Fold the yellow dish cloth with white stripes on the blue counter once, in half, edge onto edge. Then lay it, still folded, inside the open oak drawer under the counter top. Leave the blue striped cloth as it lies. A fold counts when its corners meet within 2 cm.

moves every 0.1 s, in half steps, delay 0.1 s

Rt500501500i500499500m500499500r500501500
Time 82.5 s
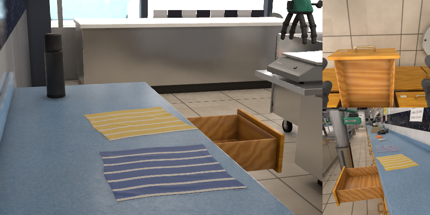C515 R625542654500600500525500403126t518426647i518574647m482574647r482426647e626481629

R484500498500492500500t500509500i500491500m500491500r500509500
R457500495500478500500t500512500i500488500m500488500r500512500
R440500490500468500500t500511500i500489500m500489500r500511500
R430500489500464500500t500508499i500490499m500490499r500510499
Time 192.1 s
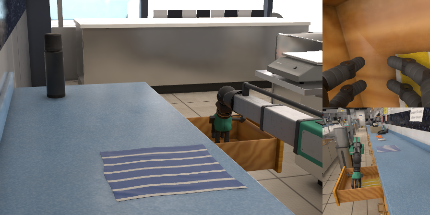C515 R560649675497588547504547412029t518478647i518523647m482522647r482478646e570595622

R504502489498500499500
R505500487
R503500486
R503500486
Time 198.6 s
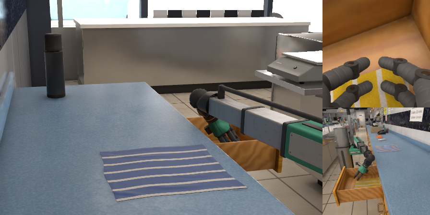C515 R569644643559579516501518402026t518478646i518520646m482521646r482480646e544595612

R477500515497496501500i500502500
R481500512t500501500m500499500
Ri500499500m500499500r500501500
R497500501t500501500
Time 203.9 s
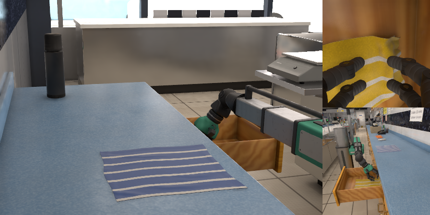C515 R526646634444583499418444493029t518477646i518523647m482522647r482477647e570595610

R497500497
hold
hold
R512494507500498506500
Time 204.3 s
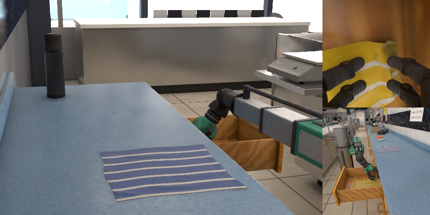C515 R525646633444583497417444496029t518477646i518523647m482522647r482477647e568595611

R525486514500496513500t500496500i500505500m500505500r500496500
R538472523498494523500t500493500i500507500m500508500r500493500
R549458529496490533500t500496500i500504500m500504500r500496500
R560444535496488539500t500491500i500510500m500510500r500490500
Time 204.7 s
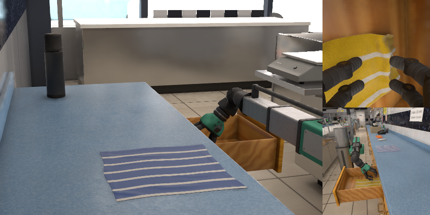C515 R531641636434575494426434494039t518472646i518527647m482527647r482473647e576595615

R564432539495488543500t500496500i500504500m500504500r500496500
R566422542491488546500t500489500i500511500m500511500r500488500
R564414541491486548500t500497500i500504500m500503500r500496500
R559410537491488548500t500490500i500511500m500510500r500489500
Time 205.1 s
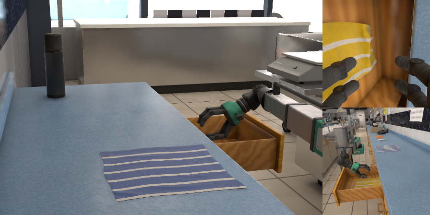C515 R546622645412544482457410491057t518463646i518536647m482536647r482463647e604595631

R553410535490490545500t500485500i500516500m500516500r500484500
R543416529489492541500t500478500i500523500m500524500r500477500
R532424523490494537500t500473500i500526499m500527499r500474499
R522440515491496529500t500477500i500524499m500523499r500477499
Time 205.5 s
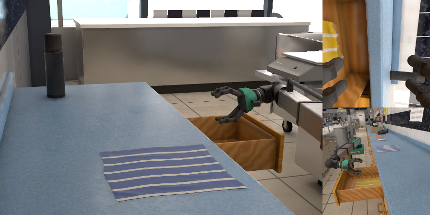C515 R556606651405517476484401495094t518445647i518555648m482555647r482445647e615595640

R514456509492498521500t500487500i500515499m500515499r500485499
R505476504496500511500t500495500
R502492501t500498500
R500498500
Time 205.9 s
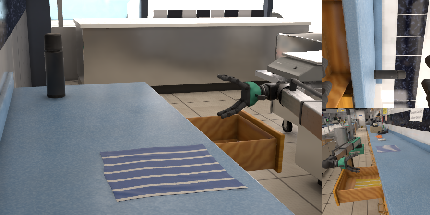C515 R558598653403504474496400499126t518427647i518574646m482574646r482426646e619595644

hold
Rt500501500
Rt500501500
hold
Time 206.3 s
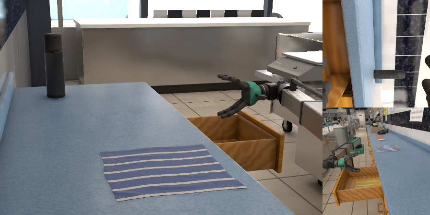C515 R558597653403504474496400499126t518426647i518574646m482574646r482426646e619595644

hold
hold
hold
hold
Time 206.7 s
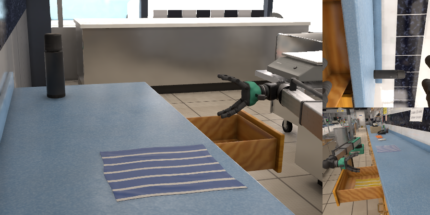C515 R558597653403504474496400499126t518426647i518574646m482574646r482426646e619595644

done
